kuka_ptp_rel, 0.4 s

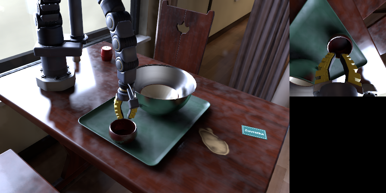R joints -25 18 -9 20 16 15 29, 383 265 103, 0 1 -100, 0 -100 -1, 14. Camera 993 192 576, -82 17 -55, 16 98 7

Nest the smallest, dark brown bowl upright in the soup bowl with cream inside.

PTP_REL {A1 0.27, A2 0.53, A3 0.11, A4 0.16, A5 -0.15, A6 -0.73, A7 -0.46}
GRIP(12.0)
